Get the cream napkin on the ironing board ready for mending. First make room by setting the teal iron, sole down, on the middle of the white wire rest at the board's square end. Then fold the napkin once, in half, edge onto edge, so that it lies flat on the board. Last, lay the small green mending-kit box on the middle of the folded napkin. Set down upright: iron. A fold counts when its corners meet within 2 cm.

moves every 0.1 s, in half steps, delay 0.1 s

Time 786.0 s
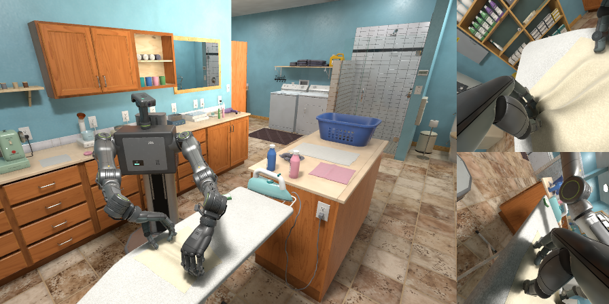C521 R427679451538588470565498576060t513522648i523621649m505577649r485578645l467583630e349637514 L468678415508599489566503575016t518461648i525422649m505435649r485434645l467432630e468641518

Rt505513500l500496500
Rt505506499i502497501m500498500r500515500l500513500
Rt505511497i501492501m500495498r500514500l500513500
Rt506516496i501488502m500493498r500510499l500510500
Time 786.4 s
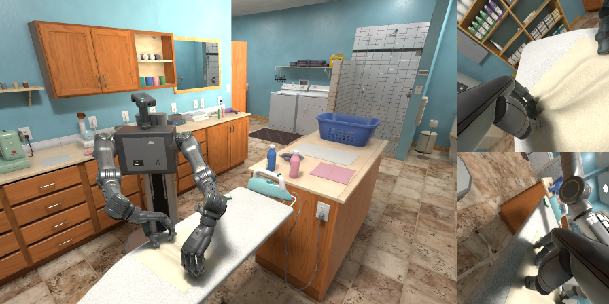C521 R427679451538588470565498576051t513529648i523620649m505575649r485585645l467588630e349637514 L468678415508599489566503575015t518461648i525422649m505435649r485434645l467432630e468641518

Ri501490501
Ri502492501
Ri502494500l500499500
Ri502495500m500499500 L501516504
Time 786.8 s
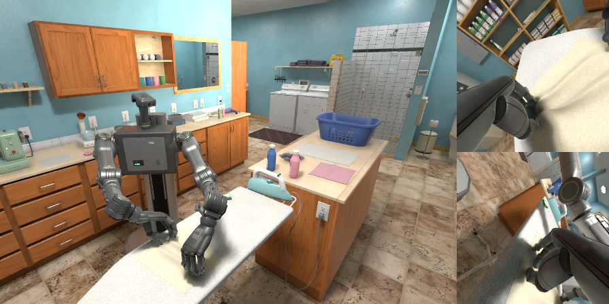C521 R428679452539588471565496576029t518544645i522613651m505568647r485590644l467593630e349636514 L468678415508599489566503575016t518461648i525421649m505435649r485434645l467432630e468641518

Ri502495500
Ri502495500r500499500
Ri502495500l501499500
Ri502495500
Rt501501500i503495500
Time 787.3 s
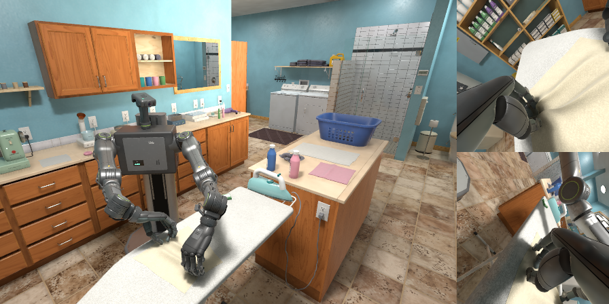C521 R428679451539588471565496576028t518545645i522613651m505567647r485589644l468591630e349637514 L468678415508599489566503575016t518462648i525421649m505435649r485434645l467432630e468640518

Ri503495500
Ri503495500m500499500
Ri502494500
Rt501501500i502494500
Ri503494500
Ri503495499r500499500l500499500
hold
Rt501501500
Rt501502500i503491501m500499500r500499500l500499500
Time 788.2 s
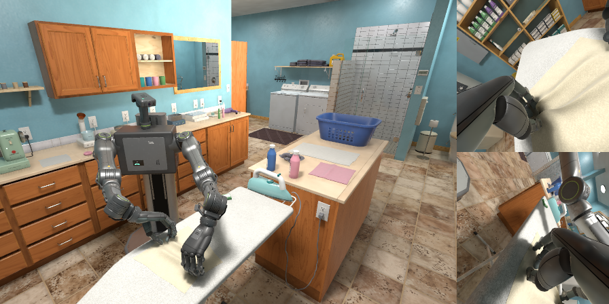C521 R428679451539588471565496576027t518546644i522615650m505567647r485588644l468591630e349637514 L468678415508599489566502575016t518462648i525422649m505435649r485434645l467432630e468640518

Rm500498500r500498500l500498500 L501516507
hold
Rt501502499i502490501m500498500
Ri502489501r500499500l500499500
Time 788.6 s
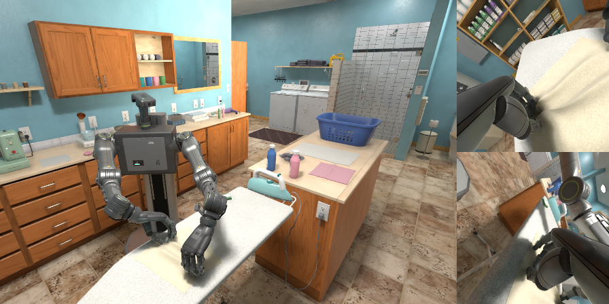C521 R428679451538588471565496575025t518547644i522615649m505565647r485587644l467589630e349637514 L468678415508599489566502575016t518462648i525422649m505435649r485434645l467432630e468641518

hold
Rt501501500m500499500
Rr500499500l500499500
hold
Rt501501500i503489501
Rm500499500l500499500
hold
Rt501501500r500499500
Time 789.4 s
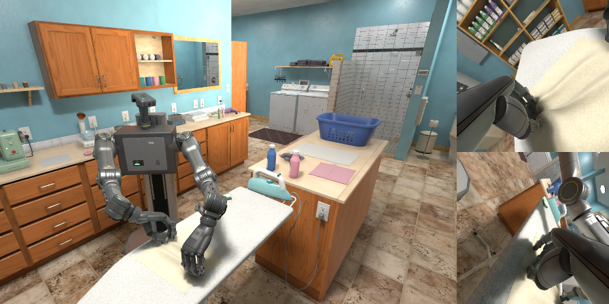C521 R428679451539588472565496576020t519550644i522614649m505562647r485584644l467586630e349637514 L468678415508599489566503575016t518462648i525421649m505435649r485434645l467432630e468641518

Rm500499500l500499500
hold
Rt501501500
Ri503488502r500499500
Rl500499500
Ri502488501 Lt500500499i500503500m500501500r500501500l500501500
R494510500t500494502m500507502r500503501l500503500 Lt501495498i500506499m500503499
R493506501t499476505m500522503r500511501l501508501 L500514506t501490497i500509498m500504499
R492498503t500468505m500534502r500514501l500517500 Lt501486496i500511497m500504498
R490492504t500463503m500526500r500513500l501513500
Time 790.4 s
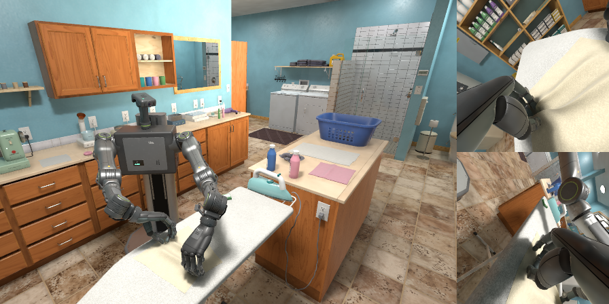C521 R428679451539588471565496576027t518546645i522610649m505570649r485587645l467589631e349637514 L468678415508599489566503575010t519457646i525423649m505437648r485435645l467433630e468641518

R489486506t502468500i502493500m500514499r500510499
R489478509t502476498i502495500m500509499l500504499 Lm501503499l500501500
R490472510t501492499i502498500 L503510508
R493474510t500503500i501501500m500505500r500501500 Lr500501500
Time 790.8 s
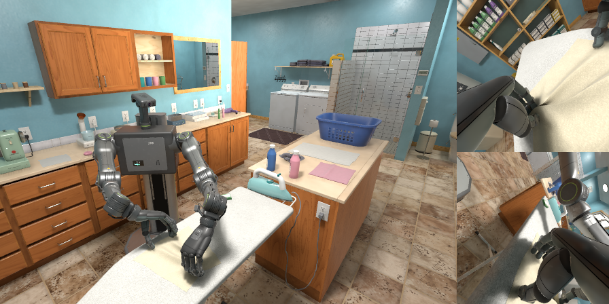C521 R427677451537588470566498575077t518505648i525601649m505597649r485602645l468603630e348640514 L467678414508599489566503575001t519452645i525428648m505437648r485435645l467433630e468641518

R494482509t499507501i500502500 Lt500494498i500506499
R496488507
Lm500504499
Rt500501500 L501510507l500501500
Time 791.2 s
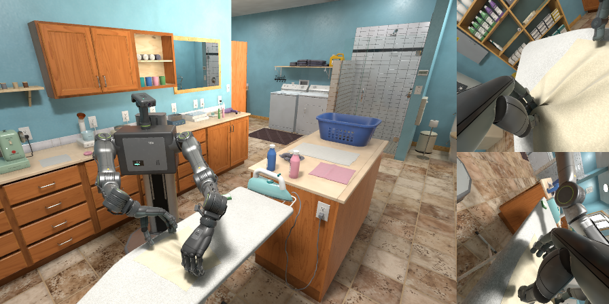C521 R426674452537588470566498575076t518508648i525602649m505602649r485603644l467605630e348641514 L468678415508599490566502575001t519451645i525428648m505437648r485436645l467433630e468641518

Rt500501500 Lr500501500
Lt500493498i500507498m500504498
Ll500501500
hold
L501510507m500505498
